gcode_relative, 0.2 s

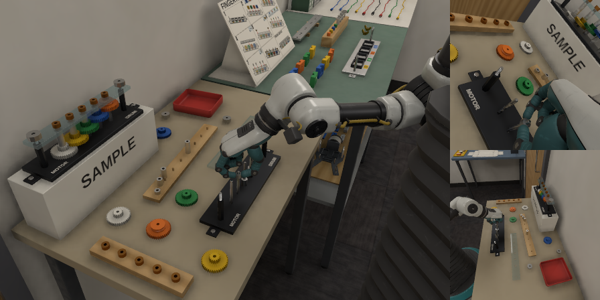R 393 -311 56, 2 0 -100, 98 -22 2, 3, tips 18 34 106, 19 58 108, 6 45 64, -10 42 57, -21 41 52. Base. Camera 605 302 608, -23 -77 -59, -96 28 0

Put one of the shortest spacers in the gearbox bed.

G91 G1 X0.0 Y0.0 Z0.0 A0.0 B0.0 C0.0 S5.7
M100 (thumb) 0.0 -4.0 1.0
M100 (index) 0.0 4.1 1.0
M100 (ring) -0.1 -1.8 -0.1
